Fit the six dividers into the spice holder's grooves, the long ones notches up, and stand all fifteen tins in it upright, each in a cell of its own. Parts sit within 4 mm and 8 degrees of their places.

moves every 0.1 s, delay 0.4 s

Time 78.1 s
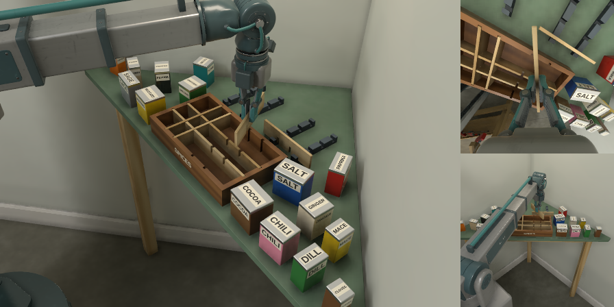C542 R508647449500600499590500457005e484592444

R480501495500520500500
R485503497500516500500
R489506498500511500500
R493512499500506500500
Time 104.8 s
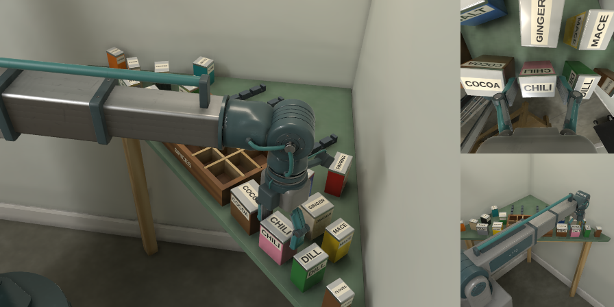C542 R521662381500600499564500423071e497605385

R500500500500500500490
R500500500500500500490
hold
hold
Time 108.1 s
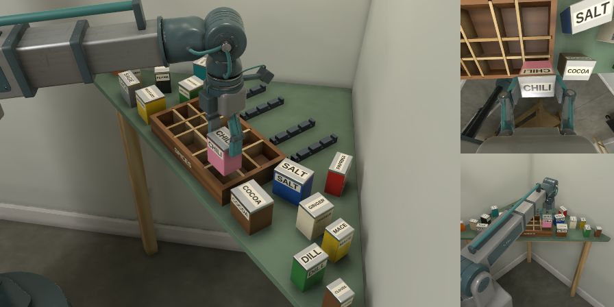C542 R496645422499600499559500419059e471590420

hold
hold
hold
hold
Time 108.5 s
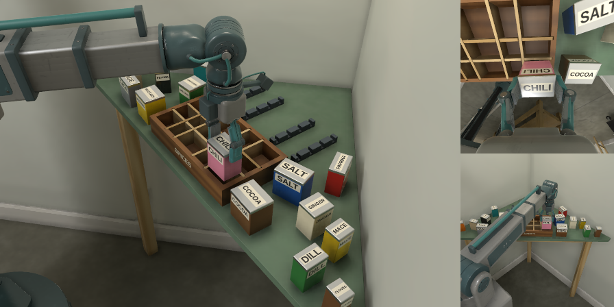C542 R496648422499600500559500419059e471593420

R499501500
R499502499
R499503499
R499504498
R499504499
R499504499
R500504499
R500503500
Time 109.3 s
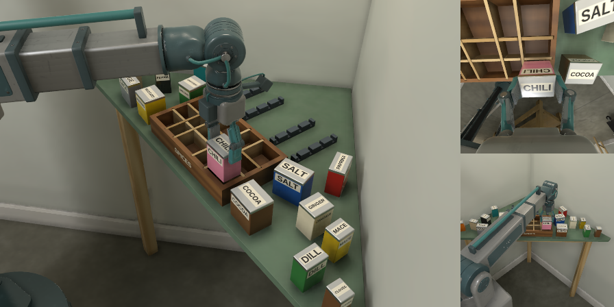C542 R495649422499600500559500419059e471594420

R499503499
hold
hold
hold
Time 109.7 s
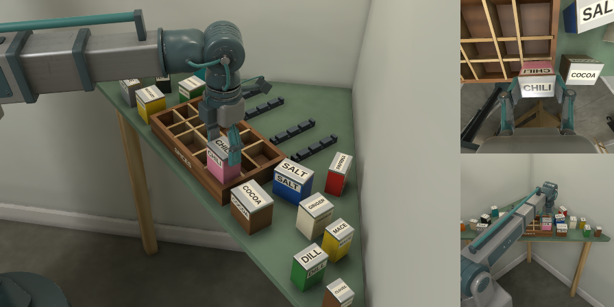C542 R495650422499600500559500419059e471595420

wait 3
R499503500
R500507500
R499512500
R499515501
R499516501500500500500
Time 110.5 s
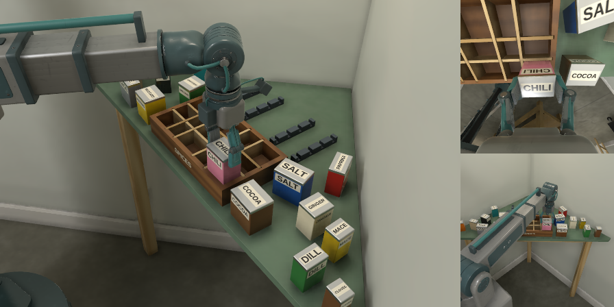C542 R495651422500600500559500419059e470595419

R499516500
R499513500
R499510500
hold
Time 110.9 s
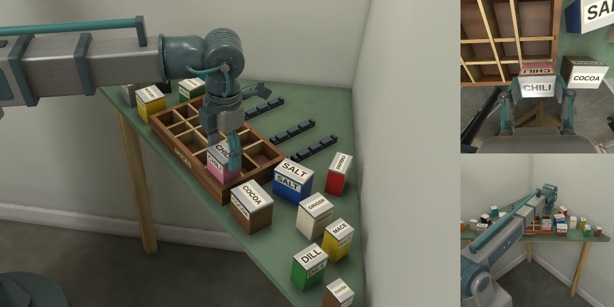C542 R495654422499600500559500419059e471598420

hold
hold
hold
hold
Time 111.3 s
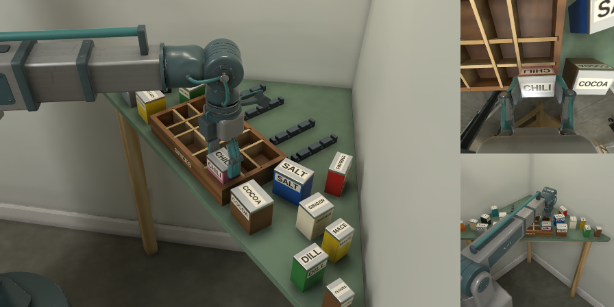C542 R495658422500600500559500419059e470602420

R500501499500500500523
hold
hold
R500500500
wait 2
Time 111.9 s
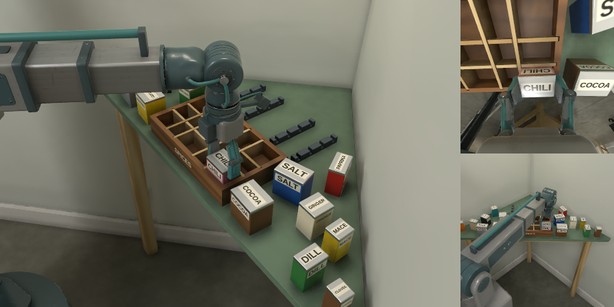C542 R495659422500600500559500419060e470602420

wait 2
R500497500
R500493500
R499485499
R500479498
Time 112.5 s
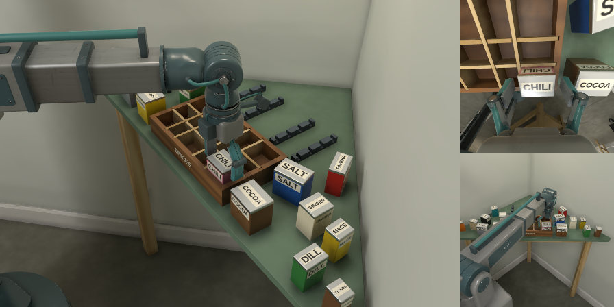C542 R495659422500600500559500419082e470603420

R503473494
R507472488
R515478476500502500500
R521487464
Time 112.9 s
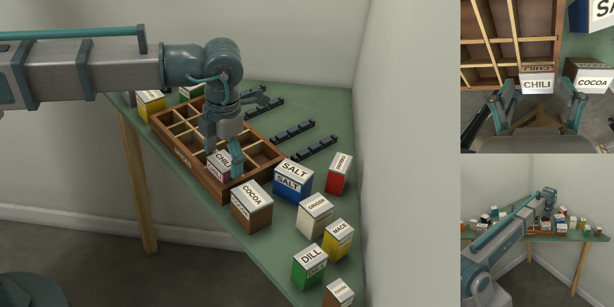C542 R495657422500600500559500419082e470601420

R525496456500504500500
R527501455
R525503461499503500500
R521505468499502500500
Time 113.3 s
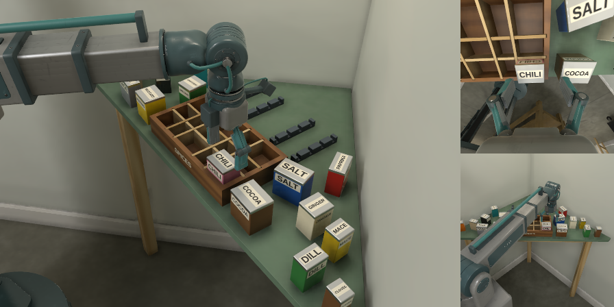C542 R498648417500600500558500419082e472594417

R515511479
R509516488
R504517496
R501514499
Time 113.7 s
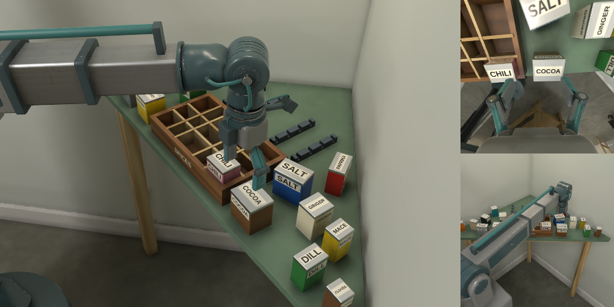C542 R506648403500600500555500417082e480593405

R500508500
hold
hold
hold
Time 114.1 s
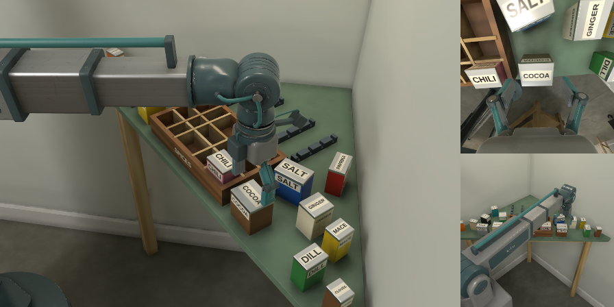C542 R509653399499600500555500416082e484597401

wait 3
R500504502500501500500
R500509503
R500515503
R500518502
R500518501
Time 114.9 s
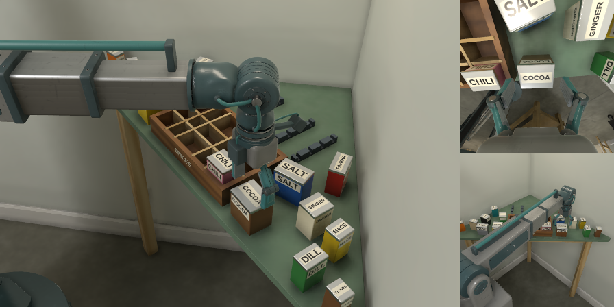C542 R509654399500600499555500416082e484598401

R500515501
R500510501
hold
hold
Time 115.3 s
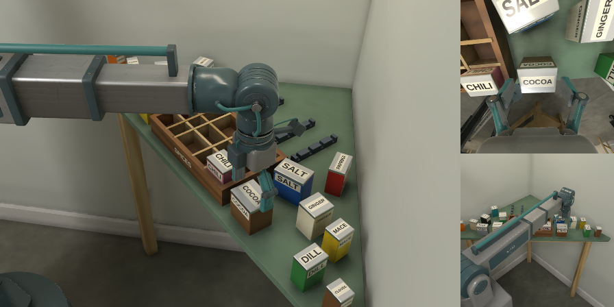C542 R509659400500600499554500416082e484603402

hold
R500500500500500500460
R500500500500500500460
R500500500500500500460
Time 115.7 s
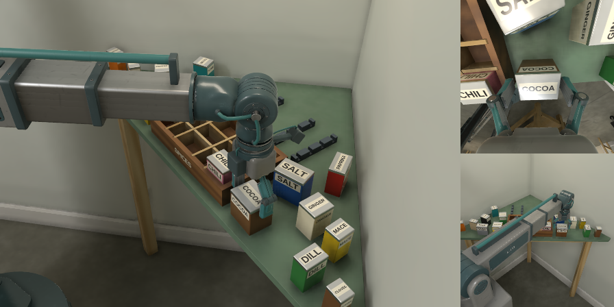C542 R509662400500600499554500416082e484605402

R500500500500500500460
R500500500500500500460
R500500500500500500490
R500500500501500501490
R500500500501500501490
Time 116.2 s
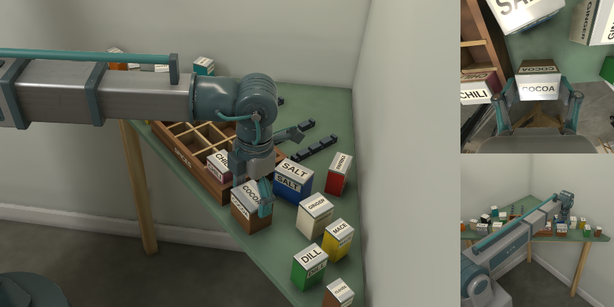C542 R509662400500600499554500416070e484605402

hold
R499500500500500500500
hold
hold
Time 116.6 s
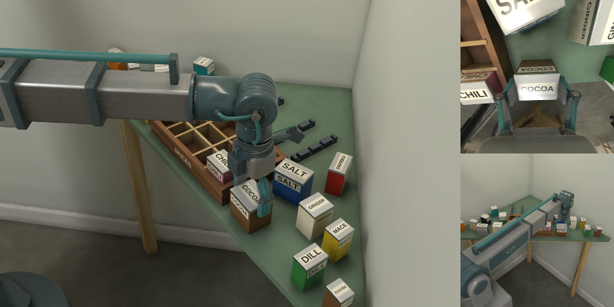C542 R509662400500600499554500416069e484605402

R500500500
hold
hold
R500496500
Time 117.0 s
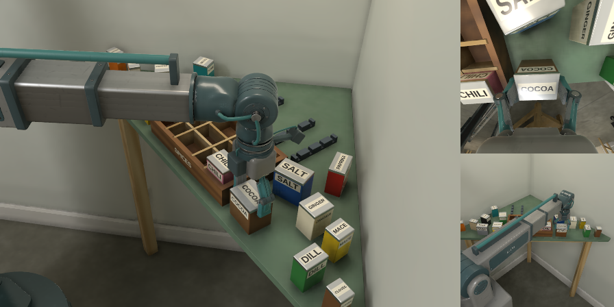C542 R509662400499600500554500416069e484605402

R500491500
R500481499
R500472499
R499461499
R499454501
R498452506
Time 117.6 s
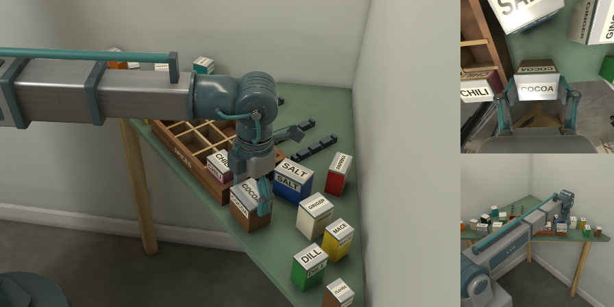C542 R509661400499600500554500416069e484604402

R496455514
R494469530
R491484545500499500500
R490495557
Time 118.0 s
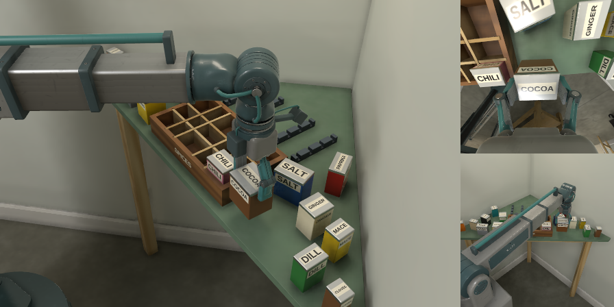C542 R509648400499600500554500416069e484595401

R490499562500498500500
R490499563500498500500
R489499564500498500500
R488500563501498500500
